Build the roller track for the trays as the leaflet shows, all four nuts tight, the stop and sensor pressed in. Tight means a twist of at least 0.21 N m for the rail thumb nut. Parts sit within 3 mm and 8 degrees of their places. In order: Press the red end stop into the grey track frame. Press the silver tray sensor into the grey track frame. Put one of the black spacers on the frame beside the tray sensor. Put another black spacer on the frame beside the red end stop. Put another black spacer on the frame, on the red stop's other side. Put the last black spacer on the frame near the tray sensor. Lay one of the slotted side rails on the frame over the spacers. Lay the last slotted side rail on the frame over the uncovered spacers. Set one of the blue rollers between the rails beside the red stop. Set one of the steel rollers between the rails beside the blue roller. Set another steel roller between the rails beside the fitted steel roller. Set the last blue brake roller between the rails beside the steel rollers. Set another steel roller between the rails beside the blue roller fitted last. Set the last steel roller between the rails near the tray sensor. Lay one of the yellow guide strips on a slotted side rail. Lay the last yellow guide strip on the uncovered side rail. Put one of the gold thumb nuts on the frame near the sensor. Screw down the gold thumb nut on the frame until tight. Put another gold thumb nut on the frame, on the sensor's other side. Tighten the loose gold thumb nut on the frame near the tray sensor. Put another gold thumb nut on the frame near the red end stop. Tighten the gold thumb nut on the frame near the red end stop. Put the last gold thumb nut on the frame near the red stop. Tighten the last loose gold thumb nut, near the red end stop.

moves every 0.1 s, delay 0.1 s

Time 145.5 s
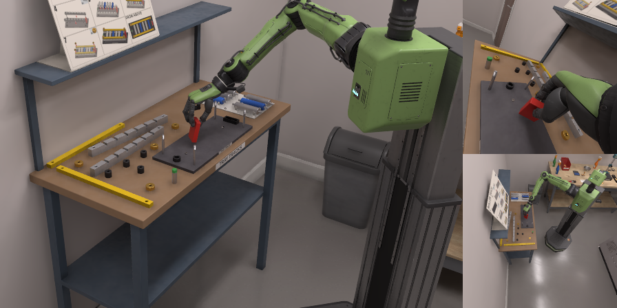C529 R485717693484598490409481464010t515533624i524557626m506558625r490543556e567627722

R512498535497483495500
R520499538498483495500
R526499541498484496500
R530499542499485497500
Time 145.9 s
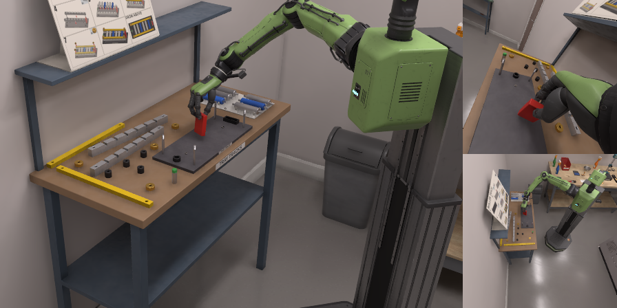C529 R492717709494598483420485442010t514533624i524557626m506558625r490543556e567628722

R530499543501486499500
R529498543504487500500
R528496542506487501500
R525496538506489501500
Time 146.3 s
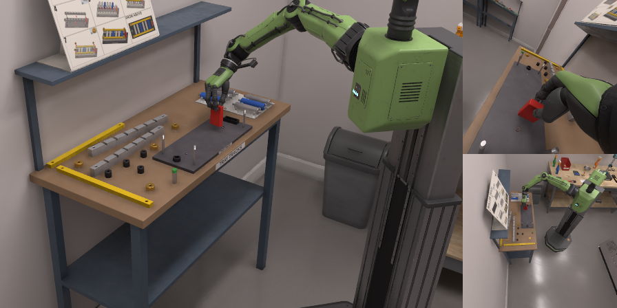C529 R505716728498599485433487427010t514533624i524557626m506558625r490543556e569630723

R521497532506491500500
R516499523506493500500
R510501515506495500500
R505503508505497499500
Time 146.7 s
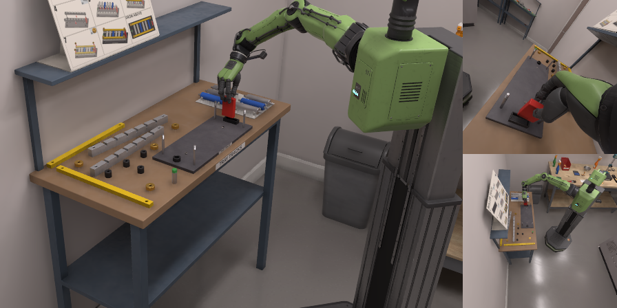C529 R514715740498600493443493418010t514533624i524557626m506558625r490543556e569631723

R503503504
R501502501502499499500
hold
hold
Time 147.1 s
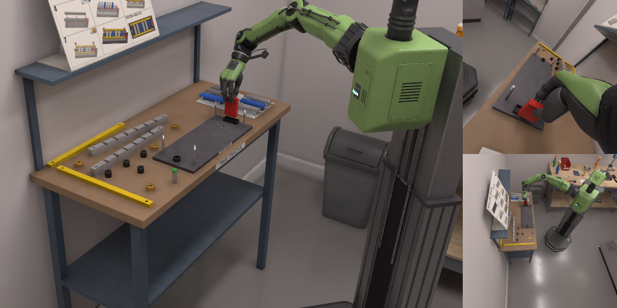C529 R515716742500600498445498417010t514533624i524557626m506558625r490543556e568631723

hold
hold
R501501494498500501500
R502503490496499502500
R502504491
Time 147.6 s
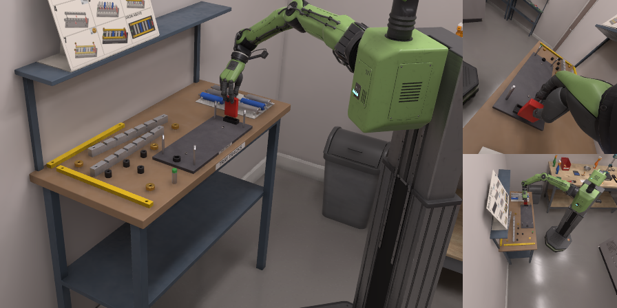C529 R515717740499600496445496417010t514533624i524557626m506558625r490543556e569631723

R501504494
R500504497501499500500
R500505498
R500505499501500500500
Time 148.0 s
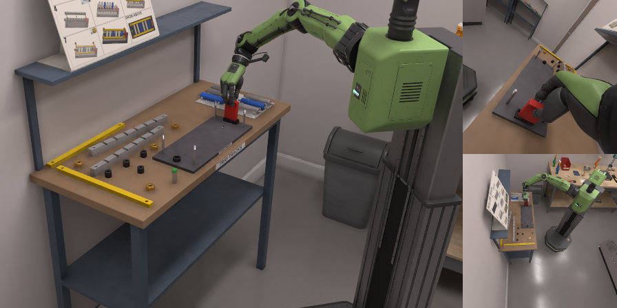C529 R516718738498600495446495416010t515533624i524557626m505558624r490543556e569631723

R499505500
R499505500
R499505500500500499500
Rt504529488m500489495
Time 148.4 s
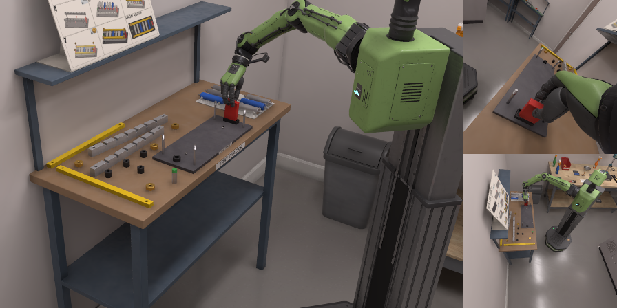C529 R516718738498600496446496416009t515533624i524557626m506558624r490543556e569631723

hold
hold
R499502500499500500500
R499500501498500500500
R500499501497500501500
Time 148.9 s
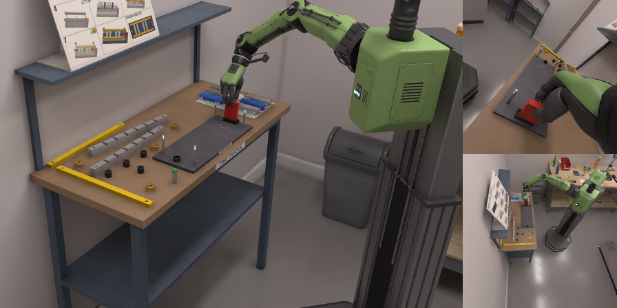C529 R516718738498600496446495416010t515533624i524557626m506558624r490543556e569631723

R500497500
R501497499498500500500
R500496499498500500500
hold
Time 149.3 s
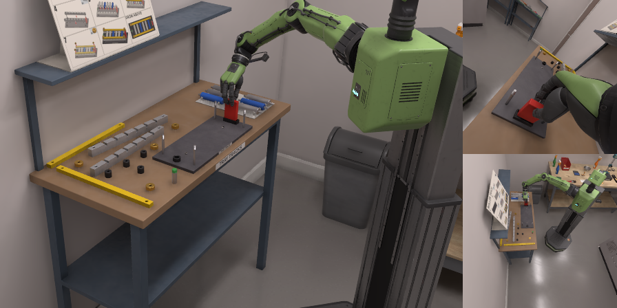C529 R515717738497600493446492416010t515533624i524557626m506558625r490543556e570632723

R501498500
R501499500
hold
hold
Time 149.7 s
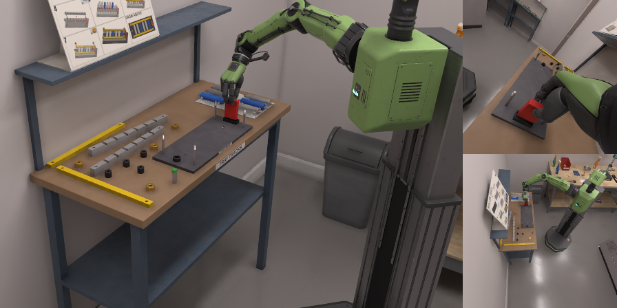C529 R516716738497600492446491416010t515533624i524557626m506558625r490543556e570632723

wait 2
R500501500501500500500
R500502501502500500500
R500503500502500499500
R500504499502500499500
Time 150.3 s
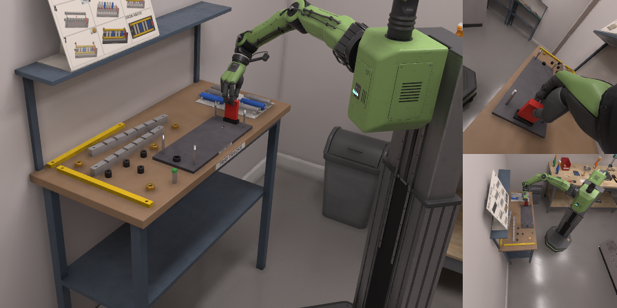C529 R516717738498600494446493416010t515533624i524557626m506558625r490543556e570631723

R500504499
R500503499501500500500
R500502499501500500500
R500501499
